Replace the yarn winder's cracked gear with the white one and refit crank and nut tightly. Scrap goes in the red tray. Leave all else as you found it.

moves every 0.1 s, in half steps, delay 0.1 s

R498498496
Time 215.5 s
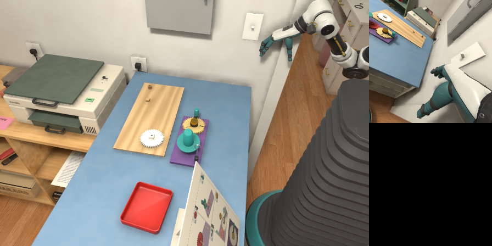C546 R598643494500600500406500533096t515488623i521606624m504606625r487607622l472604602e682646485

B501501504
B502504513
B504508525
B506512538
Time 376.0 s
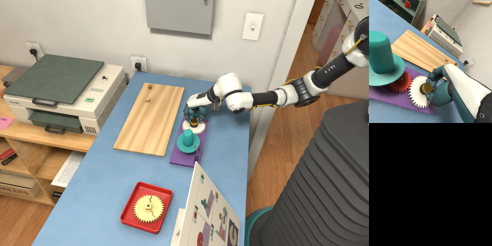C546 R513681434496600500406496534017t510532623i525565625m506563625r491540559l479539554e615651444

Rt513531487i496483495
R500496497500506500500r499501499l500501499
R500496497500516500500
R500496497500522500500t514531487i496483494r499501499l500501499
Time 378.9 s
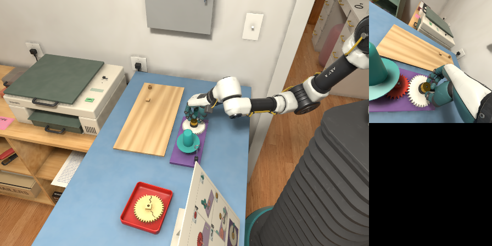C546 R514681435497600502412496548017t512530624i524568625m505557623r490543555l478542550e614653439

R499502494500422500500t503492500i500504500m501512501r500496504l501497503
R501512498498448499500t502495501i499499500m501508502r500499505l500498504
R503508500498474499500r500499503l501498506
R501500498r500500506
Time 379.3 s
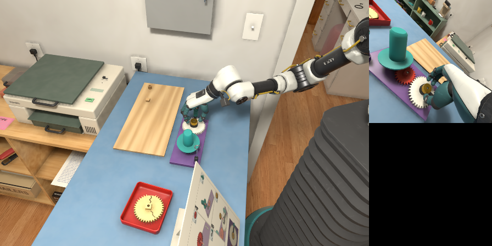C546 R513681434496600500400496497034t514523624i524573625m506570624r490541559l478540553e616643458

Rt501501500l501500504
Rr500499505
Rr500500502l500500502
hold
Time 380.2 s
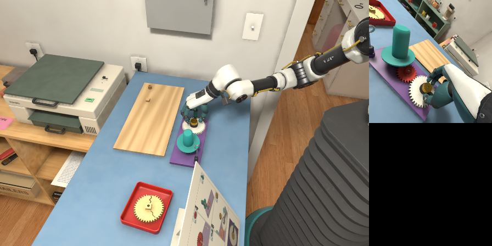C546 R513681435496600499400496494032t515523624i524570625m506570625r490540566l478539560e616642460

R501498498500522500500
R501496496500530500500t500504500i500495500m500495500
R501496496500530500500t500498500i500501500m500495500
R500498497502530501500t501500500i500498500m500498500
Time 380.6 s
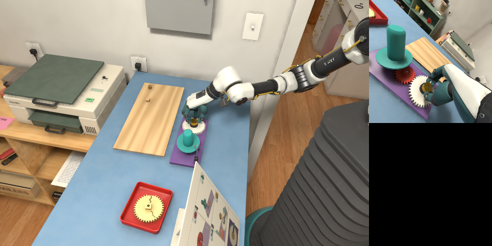C546 R513681434496600499400496506023t514529625i524568626m506566625r490540566l478539560e616645456

R501498498502530501500t502514496i499493498m500495498r500500499l501500499
R502498497500530500500t503526491i498487496m500491495r500500497l501500497
R501496496500528500500t505535485i497482494m500486493
R500496497501518498500t505530488i498484495m500488495r500500497
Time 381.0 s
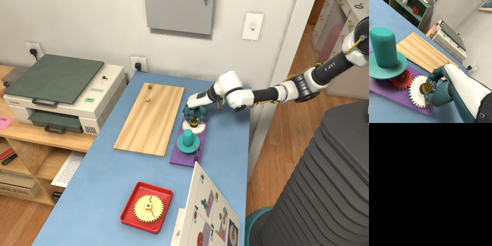C546 R513681434496600500404496527020t513530624i524567626m506563625r490540565l479539558e616650447

Rt506524491i498486496m500491496r500500497l501501497
Rt508527489i498485495m499489495
Rt508530487i497484494m499488494r500500497
Rt508532486i497483494m499487494r500500497l500500498
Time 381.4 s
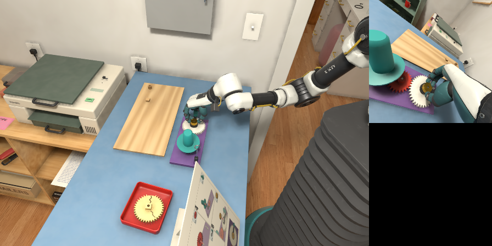C546 R514681434497600501406497534019t512531624i525566625m506563624r490540561l479540555e615651444

Rl500500498
Rt509532486r500501497l500500498
R500496497500506500500l500501498
R500496497500516500500
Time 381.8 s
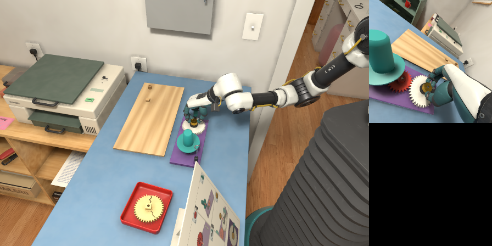C546 R514681434497600501406497534018t512531624i525566625m506563624r490541558l479540552e615651444

R500496497500522500500
R500496497500524500500t510532486i496482494r499501499l500501499
R500496497502520501500
hold
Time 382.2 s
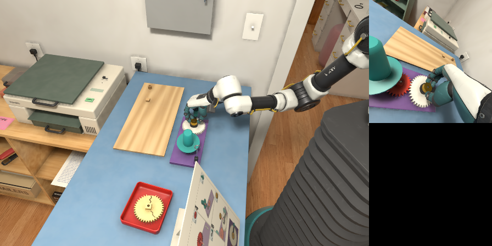C546 R514681434497600501412497547018t511532623i525566625m506563624r490541556l478541551e614653439

R500496497500504500500
Rt512532486r500501500
hold
hold
R498494499t507517495i498491498m500494498
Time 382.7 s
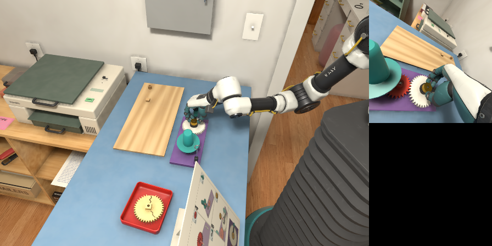C546 R514681434497600501413497550017t511532623i524566625m506562624r490542556l478542550e613653438

Rt499500500i500499500m500500501r500499500
R498492499t500498500i500502500m500502500
R500490497t500496500i500504500m500505500
R500474497t502489500i500511500m500511500r500499502l500499501
R505460496500500503500t504481500i500515500m500518501r500499506l500499503
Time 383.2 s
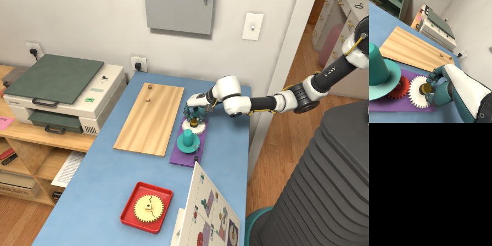C546 R513680434497600501413496550025t510527624i525569625m506566624r490541556l478542550e613653438

R521454495504498518500t504485500i499511500m500514500r500500505l501498506
R542458493507498535500t503492500m500508500r500500503
R557462489510496549500t501499500r500500502l500500502
R564464486512496555500r500500502l500500502
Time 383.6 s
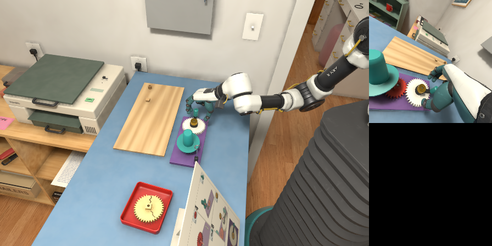C546 R516673434485599504414485549055t514512624i524581626m506581625r490541561l479540556e619653440

R566466486513494558500r500500502
R565468485513494558500r500500502
R559472486512494555500r500500502l500500502
R552476485511496550500r500500502
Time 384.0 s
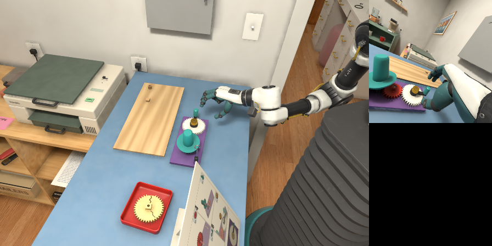C546 R529664432445583511428446543055t515512624i524582626m506582625r490541564l478539558e644652443

R541484487509494539500
R528490488506496526500
R513496492502496514500
hold
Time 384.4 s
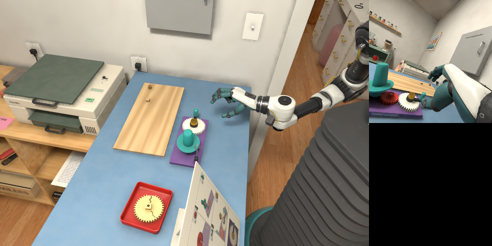C546 R536661430426566514442428538055t515512624i524582626m506582625r490541565l478540559e657646448

hold
hold
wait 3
R498498496
hold
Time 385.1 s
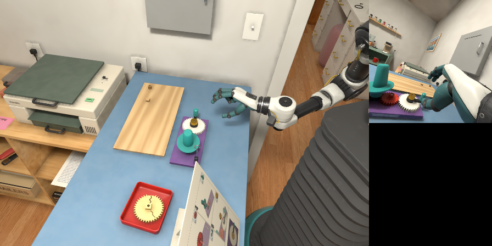C546 R536661430426565513443427538055t515512624i524582626m506582625r490541565l478540559e657646449

hold
hold
hold
hold
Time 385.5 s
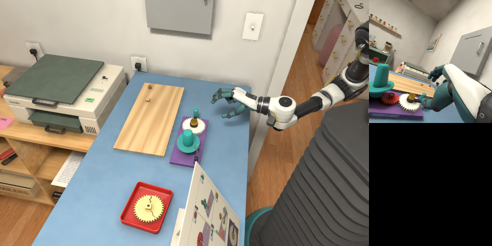C546 R536661430426565513443427537055t515512624i524582626m506582625r490541565l478540559e657646449

hold
hold
hold
hold
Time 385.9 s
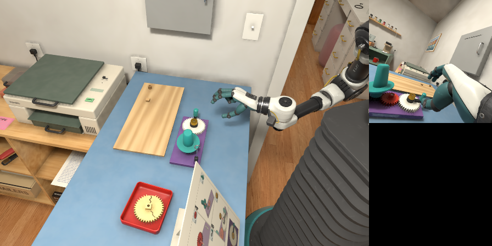C546 R536661430426565513443427538055t515512624i524582626m506582625r490541565l478540559e657646449

hold
hold
hold
hold
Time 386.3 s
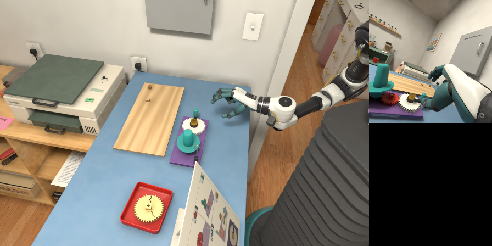C546 R536661430426565513443427538055t515512624i524582626m506582625r490541565l478540559e657646449

done
